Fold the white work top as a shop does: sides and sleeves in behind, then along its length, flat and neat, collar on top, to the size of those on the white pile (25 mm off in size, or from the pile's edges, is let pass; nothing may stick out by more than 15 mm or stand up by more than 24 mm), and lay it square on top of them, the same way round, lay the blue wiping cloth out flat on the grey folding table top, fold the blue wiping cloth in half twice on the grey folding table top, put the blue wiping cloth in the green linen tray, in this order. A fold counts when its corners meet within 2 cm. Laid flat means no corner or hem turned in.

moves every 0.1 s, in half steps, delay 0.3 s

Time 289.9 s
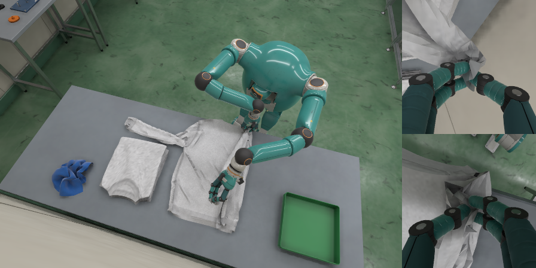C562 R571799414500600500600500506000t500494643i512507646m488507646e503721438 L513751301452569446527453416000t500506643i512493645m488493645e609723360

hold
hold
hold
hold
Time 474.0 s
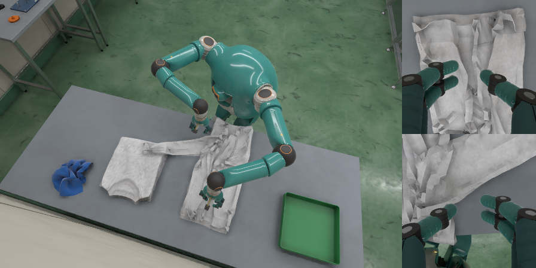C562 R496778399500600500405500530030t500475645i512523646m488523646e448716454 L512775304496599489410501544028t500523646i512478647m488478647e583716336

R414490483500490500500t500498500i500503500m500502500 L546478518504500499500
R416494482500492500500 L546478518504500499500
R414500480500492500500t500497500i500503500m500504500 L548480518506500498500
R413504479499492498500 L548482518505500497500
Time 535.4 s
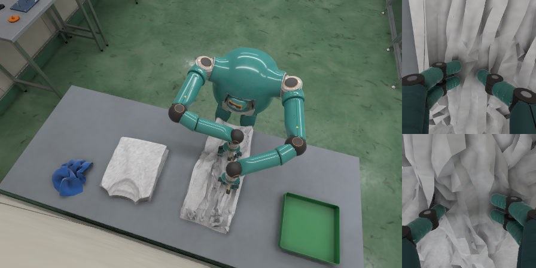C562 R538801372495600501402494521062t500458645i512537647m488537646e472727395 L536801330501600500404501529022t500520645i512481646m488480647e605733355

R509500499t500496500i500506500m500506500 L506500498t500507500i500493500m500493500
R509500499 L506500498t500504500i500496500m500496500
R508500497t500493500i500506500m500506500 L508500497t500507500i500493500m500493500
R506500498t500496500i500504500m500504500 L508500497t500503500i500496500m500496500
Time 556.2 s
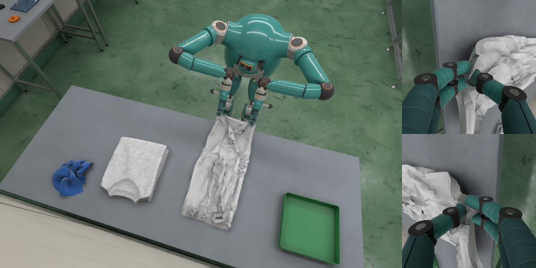C562 R527783433483582445524557578000t500490646i512503647m488505647e467724488 L574784416483582445476443422000t500507646i512494648m488496647e656729430

R482448466e502470506 L490448463
R484450465 L490450463
R483450463 L490450463
R483452463 L490452463
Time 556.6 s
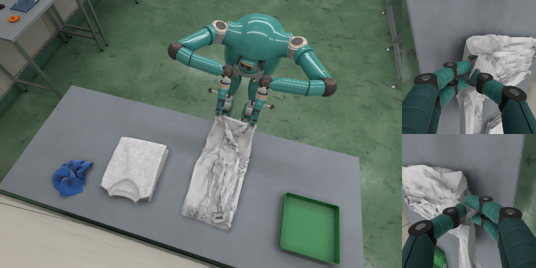C562 R524772425483582445524557578000t500490646i512503647m488505647e467719490 L572773408483582445476443421000t500507646i512494648m488496647e656723430

R483448463 L489450462
R483450463 L489452459
R481450465 L489452459
R481452465 L490452461
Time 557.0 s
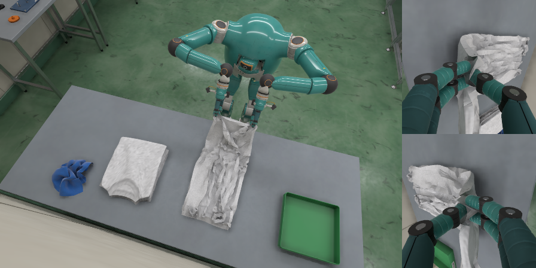C562 R520762418483582445524557578000t500490646i512503647m488505647e467714490 L570762400483582446476443421000t500507646i512494648m488496647e654718431

R480452463 L490452461
R481454465 L490452461
R485462471 L492460467
R488472479 L496472476
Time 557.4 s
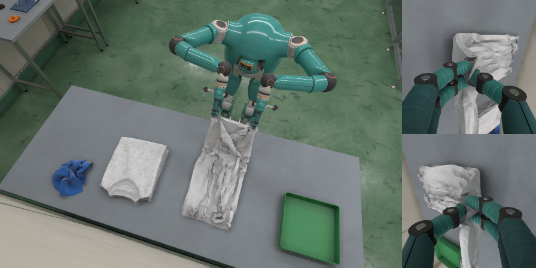C562 R517751410483582445524557578000t500490646i512503647m488505647e469710489 L567752392483582446476443421000t500507646i512494648m488496647e651714431

R492486488 L498486487
hold
hold
R497500502
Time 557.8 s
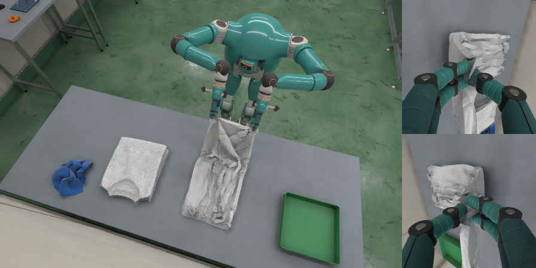C562 R514743403484582445524557579000t500490646i512503647m488505647e472708488 L565743385483582446476443421000t500507646i512494648m488496647e646711431

hold
hold
L504502499
hold
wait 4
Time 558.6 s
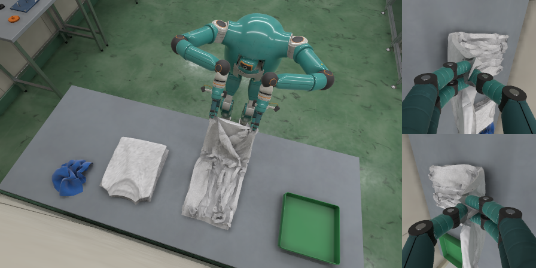C562 R514742403483582445524557578000t500490646i512503647m488505647e472707488 L565742385482582445476443422000t500507646i512494648m488496647e646711431

R493488493 L501488490
R489476483 L497474481
R487468480e512482497 L494470477e489492502
R487470480 L496472476e482482502
R487470480 L496470476
R488468482 L497468478
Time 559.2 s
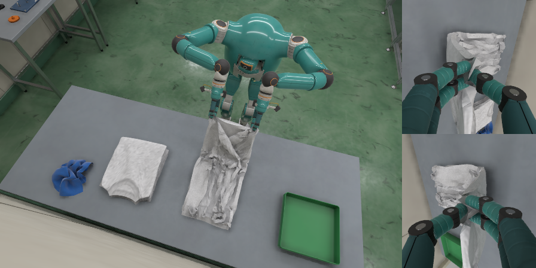C562 R513739400484582445524557578000t500490646i512503647m488505647e473707487 L564739382482582446476443422000t500507646i512494648m488496647e645710431

R491480490 L500484486
L503494493
R496502501
hold
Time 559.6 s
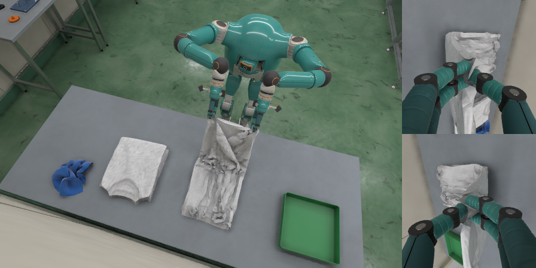C562 R511732396484582445524557578000t500490646i512503647m488505647e476704486 L562733378482582446476443421000t500507646i512494648m488496647e641707432

hold
hold
B503500500
B512500500
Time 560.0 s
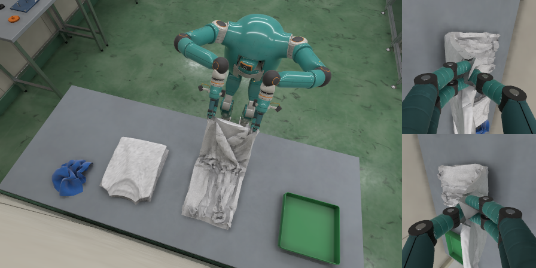C562 R511732396484582445524557578000t500490646i512503647m488505647e476703486 L562732378482582446476443422000t500507646i512494648m488496647e640706432

B527499500
B542499501
B553499501
B557499501
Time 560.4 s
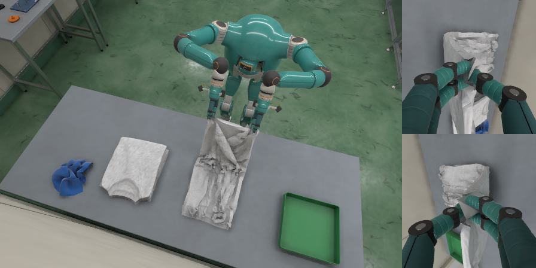C562 R510731394484582445524558578000t500490646i512503647m488505647e476703484 L562732376482582445476442422000t500507646i512494648m488496647e640706430

B556499501
B550499501
B539499500
B525499500
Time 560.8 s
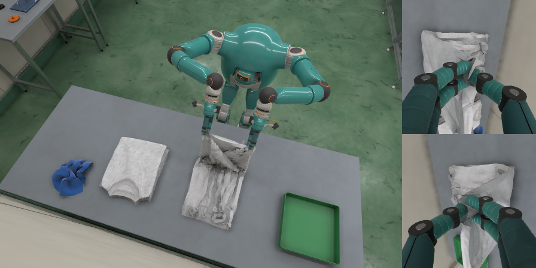C562 R503733371484582445524557578000t500490646i512503647m488505647e469703464 L555733353482582446476443421000t500507646i512494648m488496647e633706410

hold
hold
R503494508500500500500 L503494508500500500500 B500500500
R501498502500500500500 L501498502500500500500
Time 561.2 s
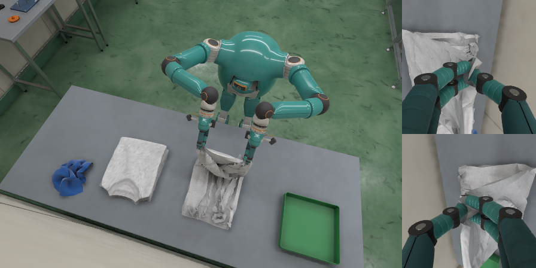C562 R498733356484582445524557579000t500490646i512503647m488505647e464703447 L550733338483582446476443421000t500507646i512494648m488496647e628706394

hold
hold
hold
hold
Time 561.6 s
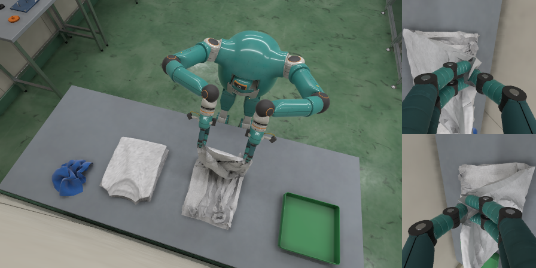C562 R499732357485582445523557579000t500490646i512503647m488505647e464703446 L550732339482582446476443421000t500507646i512494648m488496647e628706393

hold
L502504496
hold
hold
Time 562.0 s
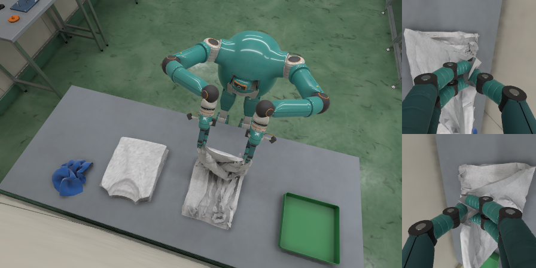C562 R499732357484582445523557579000t500490646i512503647m488505647e464703446 L550732339482582446476443421000t500507646i512494648m488496647e628706393

hold
hold
hold
hold
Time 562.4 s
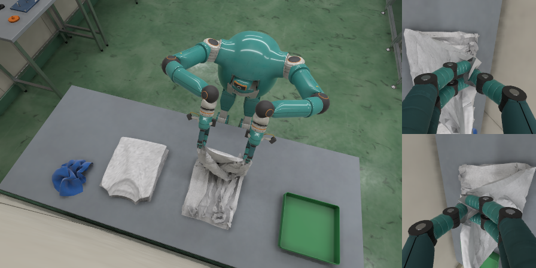C562 R499732357484582445523557579000t500490646i512503647m488505647e464703446 L550732339482582446476443421000t500507646i512494648m488496647e628706393

hold
hold
hold
hold
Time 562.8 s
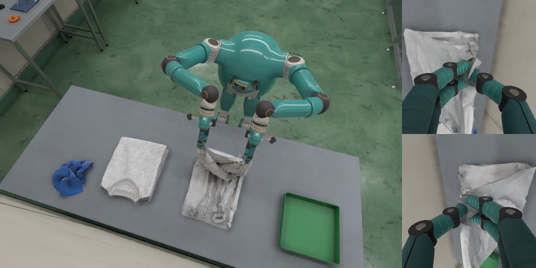C562 R499732357484582445523557579000t500490646i512503647m488505647e464703446 L550732339482582446476443421000t500507646i512494648m488496647e628706393

hold
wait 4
B507500500
B521500500
B537499501
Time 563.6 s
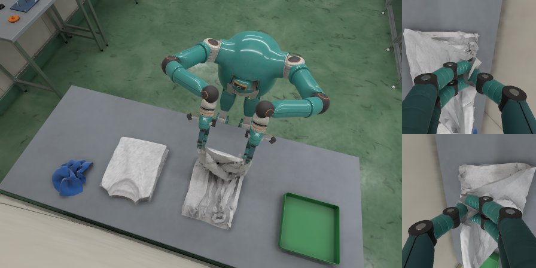C562 R499732357484582445523557579000t500490646i512503647m488505647e464703446 L550732339482582446476443421000t500507646i512494648m488496647e628706393

B548499501
B551499501
B547500501
B536500501
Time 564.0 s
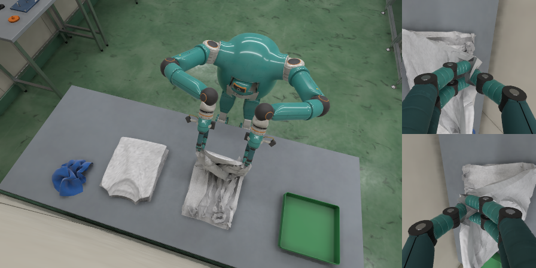C562 R497731350484582444523558578000t500490646i512503647m488505647e461703439 L548731332482582445476443422000t500507646i512494648m488496647e625706386

B520500500
hold
hold
hold
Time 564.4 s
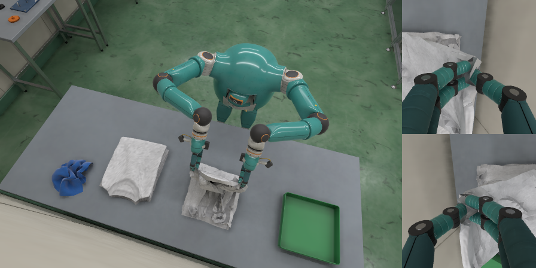C562 R491732329485582445523557579000t500490646i512503647m488505647e456703419 L542733311482582446476443421000t500507646i512494648m488496647e620706367

hold
hold
hold
hold
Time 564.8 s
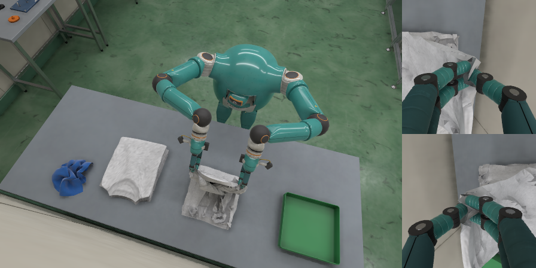C562 R491731329485582445523557579000t500490646i512503647m488505647e455703418 L541732312482582446476443421000t500507646i512494648m488496647e619706365

hold
hold
hold
R500500500500500500500 L500500500500500500500
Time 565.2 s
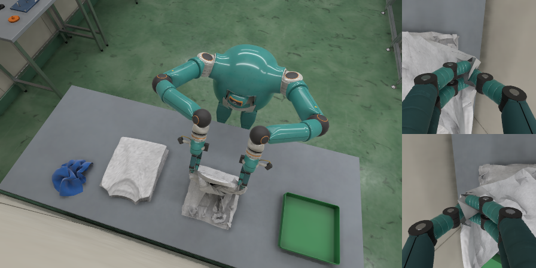C562 R490732329485582445523557579000t500490646i512503647m488505647e455703418 L541732311482582446476443421000t500507646i512494648m488496647e619706365

hold
hold
hold
hold
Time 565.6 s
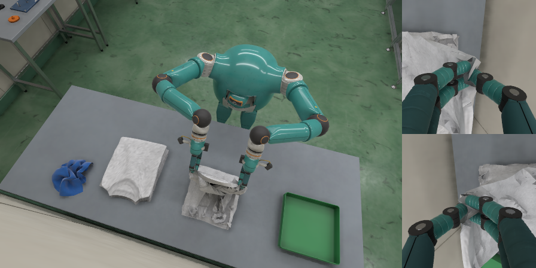C562 R491732329485582445523557579000t500490646i512503647m488505647e455703418 L541732311482582446476443421000t500507646i512494648m488496647e619706365

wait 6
R495512496 L500512493
R491522490 L498522487
R487538480501502502500 L498536479499498498500
R484546477499504503500 L498544475
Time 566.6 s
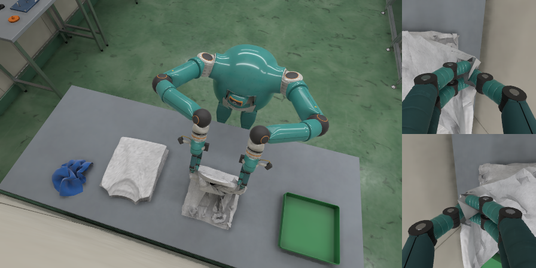C562 R491732329485582445523557579000t500490646i512503647m488505647e455703418 L541732311482582446476443421000t500507646i512494648m488496647e619706365

R484550477 L497550473
R484552480 L497550473
R487552480 L496552476
R487554480 L497554478
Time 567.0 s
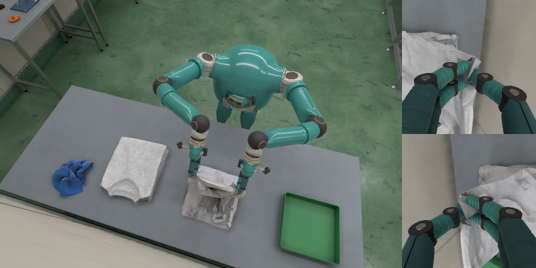C562 R489738325484582445523557579000t500490646i512503647m488505647e456707416 L540738308482582446476443421000t500507646i512494648m488496647e618709364

R487554480 L497554478
R488554482 L497554478
R488544486 L498544482
R492534491 L501532487
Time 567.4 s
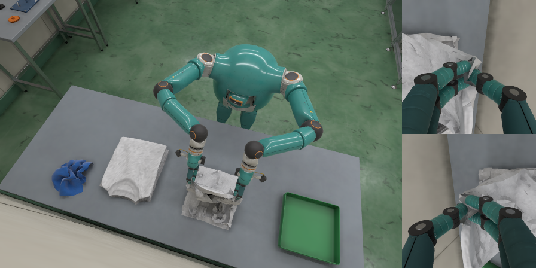C562 R487749320484582445523557578000t500490646i512503647m488505647e456712414 L538749303482582446476443421000t500507646i512494648m488496647e616715363

R492518496 L503518493
R494508499
hold
hold
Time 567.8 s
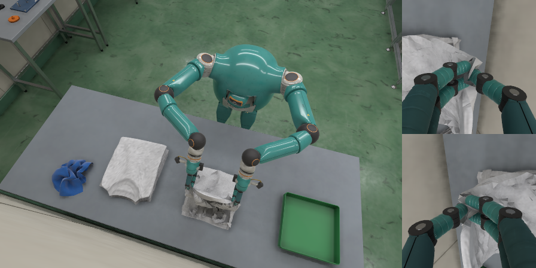C562 R485758317484582445523557578000t500490646i512503647m488505647e456717413 L537757299482582446476443421000t500507646i512494648m488496647e614719362

L506502498499498498500
B501500500
B509500499
B520499499
B527498498
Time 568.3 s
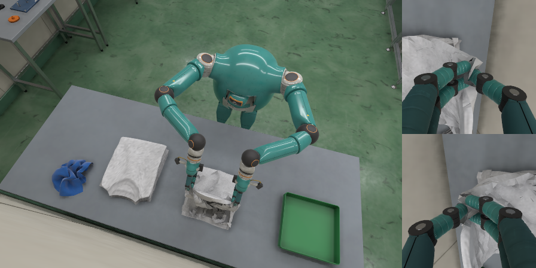C562 R485759317484582445523557578000t500490646i512503647m488505647e456717413 L537758299483582446476443421000t500507646i512494648m488496647e614720362

B523498498
hold
hold
hold
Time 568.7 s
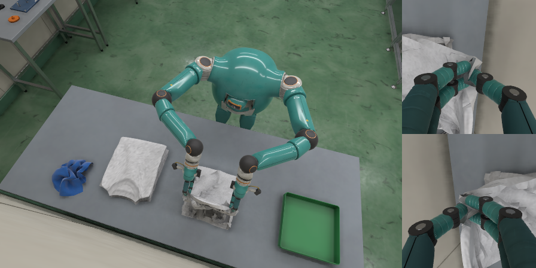C562 R481759309484582445524557578000t500490646i512503647m488505647e453717407 L533759291482582446476443422000t500507646i512494648m488496647e612720356

hold
hold
hold
hold
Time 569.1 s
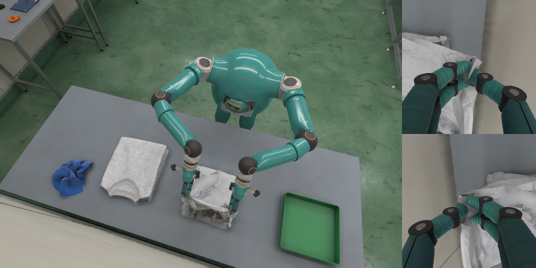C562 R481758309484582445524558578000t500490646i512503647m488505647e452717404 L533758291482582445476443422000t500507646i512494648m488496647e610720353

hold
hold
hold
R498508494500500500500 L498508494500500500500
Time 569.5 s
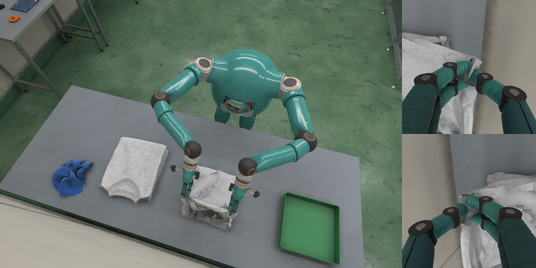C562 R481758308484582445524557578000t500490646i512503647m488505647e452717404 L533758290482582446476443422000t500507646i512494648m488496647e610720353

R498516489 L498516489
R493530483 L499528481
R490538478 L500538476
R489542476 L499542474
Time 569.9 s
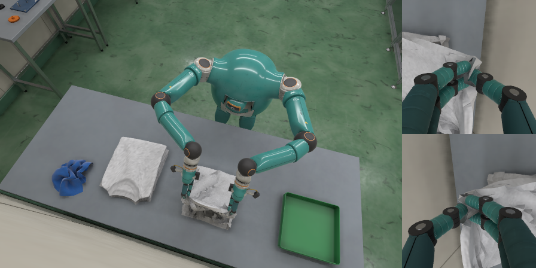C562 R481759307484582445524557578000t500490646i512503647m488505647e453717404 L532759290482582446476443422000t500507646i512494648m488496647e610720353

R489540476 L501542473499498498500
R490540478 L498542472
R489542476499502503500 L498542472
R490542475 L498542472
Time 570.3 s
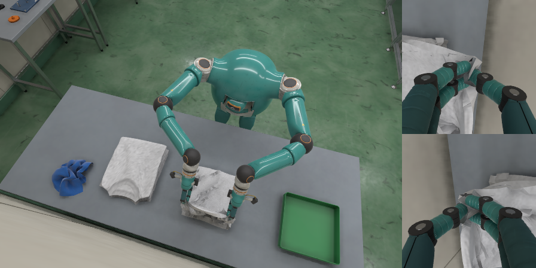C562 R480767303484582445524557579000t500490646i512503647m488505647e455721402 L531766285482582446476443421000t500507646i512494648m488496647e608724353

R489540473 L500542471
R487542477 L499542474
R487542477 L498542472
R486542476 L498542472
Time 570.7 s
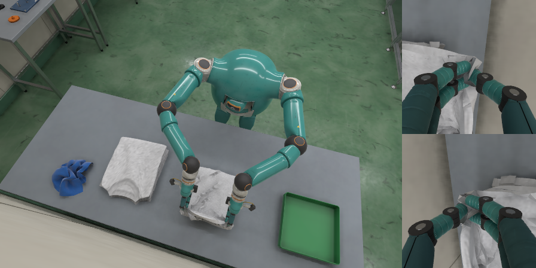C562 R479775297484582445524557578000t500490646i512503647m488505647e459726399 L530775279482582446476443421000t500507646i512494648m488496647e603728353

R487542477 L498540472
R488534482 L499534477
R489524488 L500526483
R491514494 L503516491
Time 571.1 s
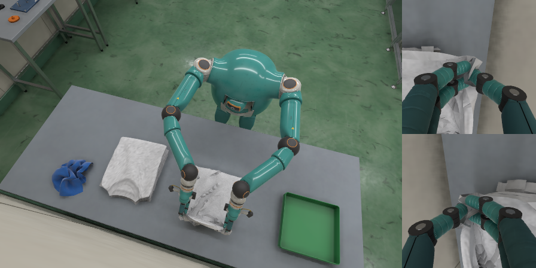C562 R477783292484582445524557578000t500490646i512503647m488505647e464731396 L529783274482582446476443421000t500507646i512494648m488496647e597733354

hold
hold
hold
hold
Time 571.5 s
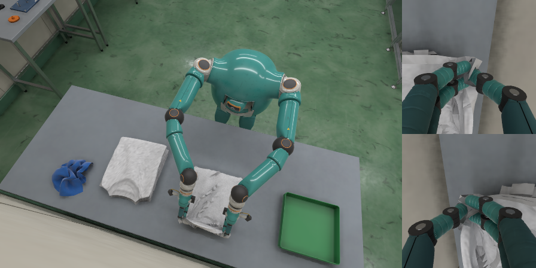C562 R476787289484582445524558578000t500490646i512503647m488505647e467734394 L528787271482582446476443422000t500507646i512494648m488496647e592736355

L506502498
hold
R497496507 L507494503
R499484513 L508484509
R500468522 L511468517
R503456529 L515456526
R506448534 L514450532
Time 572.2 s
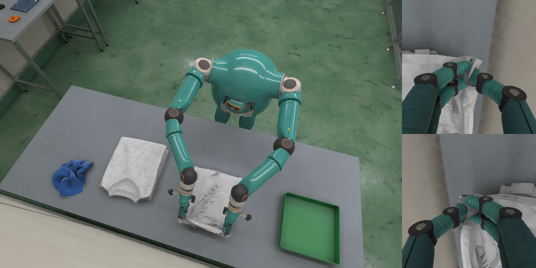C562 R476786290484582445523558578000t500490646i512503647m488505647e467734394 L528786272482582446476443422000t500507646i512494648m488496647e593736355

R508448533 L515448533
R506450534 L517448532
R506448534 L517450532
R507448536 L515450533
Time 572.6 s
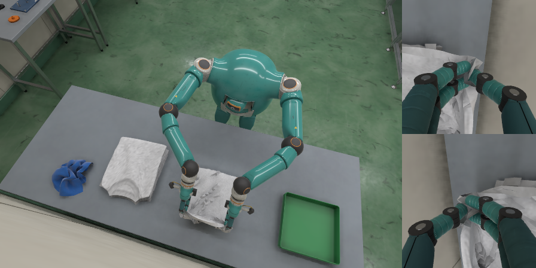C562 R478776296483582445523558578000t500490646i512503647m488505647e461729397 L530777278482582445476443422000t500507646i512494648m488496647e600731353

R507448536 L514448532
R509450535 L514448532
R509450535 L515450533
R509450538e486464519 L516452535
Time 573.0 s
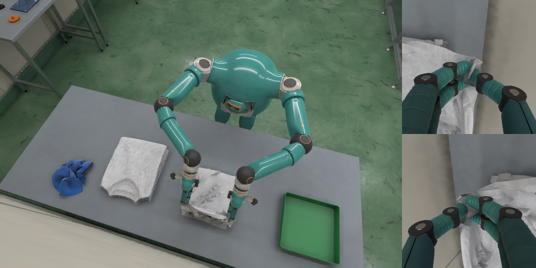C562 R480765303483581444523558578000t500490646i512503647m488505647e456722401 L532765285482582445476442422000t500507646i512494648m488496647e607725353

R510452539 L516450538
R510452539 L516450538
R510456539 L517456537
R510452539 L516454538
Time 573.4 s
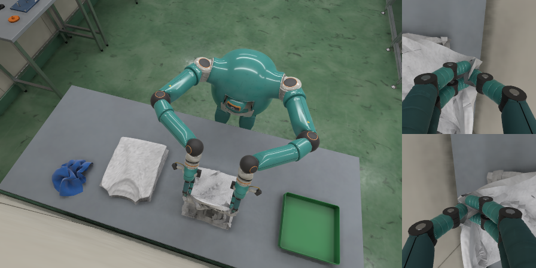C562 R483754311483581444523558578000t500490646i512503647m488505647e452716405 L534754293482582445476442422000t500507646i512494648m488496647e612719353

R511452541 L517454539
R512452543 L515456540
R513456544 L517454539
R511460545 L519458543
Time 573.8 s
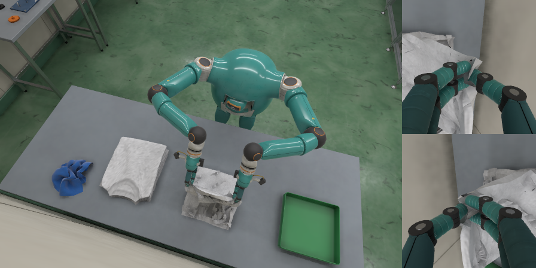C562 R486744319483582445523558578000t500490646i512503647m488505647e450710408 L537744301482582445476443422000t500507646i512494648m488496647e617713354

R512464547 L520464547
R515466550 L521468549
R514468553 L520470551
R515474555 L521472553
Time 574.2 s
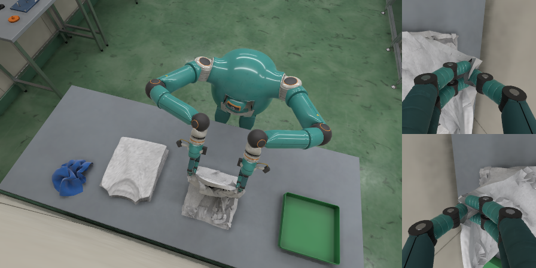C562 R489735328483582445523558578000t500490646i512503647m488505647e448705412 L540735310482582445476443422000t500507646i512494648m488496647e620708356

R515476558 L521476553
R516482556e491480523 L521480553e519478511
R516488556 L520486554
R516496556 L522496555
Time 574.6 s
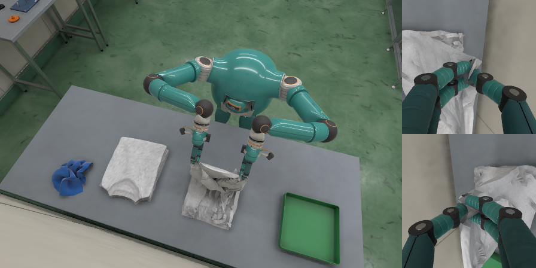C562 R492729339483582445523558578000t500490646i512503647m488505647e446701416 L544728321482582445476442422000t500507646i512494648m488496647e624704358

R515502555 L521504553
R513512552 L521512549
R512516547 L519516545
R506522527 L512522528
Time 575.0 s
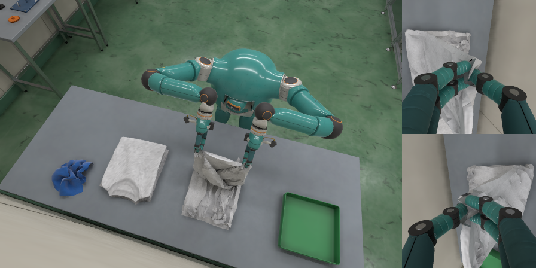C562 R496726351483581444523558578000t500490646i512503647m488505647e444698420 L547726333482582445476442422000t500507646i512494648m488496647e628701360

R498526504 L504526502
R496522493 L501522490
L501512494
R497504499
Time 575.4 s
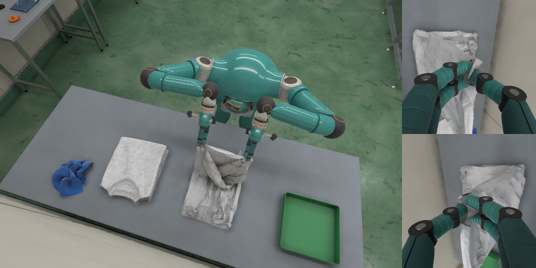C562 R499730358483582445523558578000t500490646i512503647m488505647e443698422 L550729341482582445476442422000t500507646i512494648m488496647e631701360

L503502501
hold
hold
hold
